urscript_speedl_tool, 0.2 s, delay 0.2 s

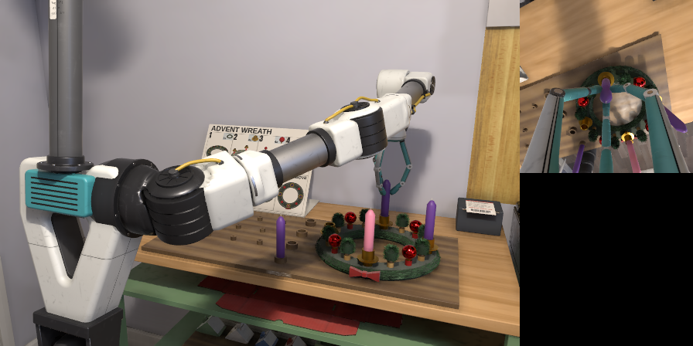R 349 373 1214, 0 100 0, 29 0 -96, 16, tips 0 -16 198, 13 7 199, -12 7 199. Base. Camera 1371, 0 25 97, 100 1 0

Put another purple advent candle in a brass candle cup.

speedl(in_tool([0.000, -0.001, 0.023, 0.00, 0.00, 0.00]), a=5)
rq_move(253)
set_thumb([0.000, 0.000, 0.000])
set_index([0.000, 0.000, 0.000])
set_middle([0.000, 0.000, 0.000])
set_base([0.000, 0.000, 0.00])
